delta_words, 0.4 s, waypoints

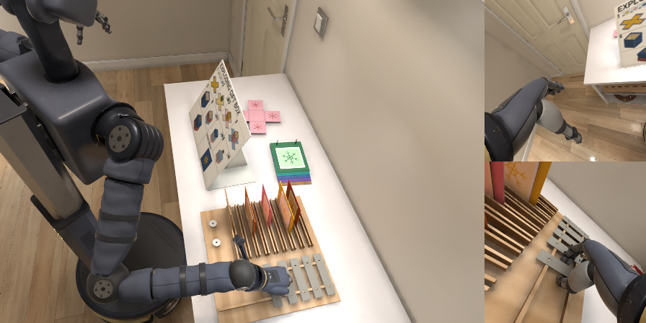R 151 978 319, 3 100 1, 97 -3 23, 30, tips 15 24 124, 24 70 125, 6 70 125, -10 40 66, -21 39 59. L -501 660 1096, 0 100 0, -66 0 -75, 96, tips 15 12 123, 21 -106 124, 4 -106 125, -13 -107 122, -28 -104 102. Base. Camera 1002, 5 78 63, 100 -6 0

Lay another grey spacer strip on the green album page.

R right 0 close 10t500505500i500495500m500495500r500500499l500500500 L right 0 B500500500
